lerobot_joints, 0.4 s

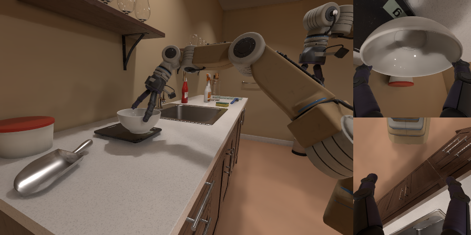R joints 168 -18 -129 59 26 97 168, 279 55 1095, 0 0 -100, 0 100 0, 126, tips 0 -74 146, 0 74 147. L joints 139 4 146 55 -32 69 133, 465 597 1010, -10 55 -83, -99 -17 1, 126, tips 0 80 142, 0 -80 142. Torso joints 311. Camera -121 669 1137, 91 -34 -23, -34 -94 3
{"right_j1.pos": 168.3, "right_j2.pos": -18.0, "right_j3.pos": -129.4, "right_j4.pos": 59.2, "right_j5.pos": 25.7, "right_j6.pos": 96.6, "right_j7.pos": 168.4, "right_grip.pos": 100, "right_thumb_x.pos": 0.0, "right_thumb_y.pos": -74.4, "right_thumb_z.pos": 146.1, "right_index_x.pos": 0.0, "right_index_y.pos": 73.6, "right_index_z.pos": 146.7, "left_j1.pos": 138.8, "left_j2.pos": 3.6, "left_j3.pos": 145.9, "left_j4.pos": 55.3, "left_j5.pos": -31.8, "left_j6.pos": 69.4, "left_j7.pos": 133.5, "left_grip.pos": 100, "left_thumb_x.pos": 0.0, "left_thumb_y.pos": 79.9, "left_thumb_z.pos": 142.3, "left_index_x.pos": 0.0, "left_index_y.pos": -80.0, "left_index_z.pos": 141.8, "t1.pos": 310.8}

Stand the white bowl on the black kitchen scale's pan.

{"right_j1.pos": 168.3, "right_j2.pos": -18.0, "right_j3.pos": -129.4, "right_j4.pos": 59.2, "right_j5.pos": 25.7, "right_j6.pos": 96.5, "right_j7.pos": 168.4, "right_grip.pos": 100, "right_thumb_x.pos": 0.0, "right_thumb_y.pos": -74.4, "right_thumb_z.pos": 146.1, "right_index_x.pos": 0.0, "right_index_y.pos": 73.6, "right_index_z.pos": 146.8, "left_j1.pos": 144.3, "left_j2.pos": 5.6, "left_j3.pos": 146.9, "left_j4.pos": 61.8, "left_j5.pos": -19.0, "left_j6.pos": 58.0, "left_j7.pos": 127.9, "left_grip.pos": 100, "left_thumb_x.pos": 0.0, "left_thumb_y.pos": 50.3, "left_thumb_z.pos": 150.1, "left_index_x.pos": 0.0, "left_index_y.pos": -32.8, "left_index_z.pos": 150.8, "t1.pos": 311.0}
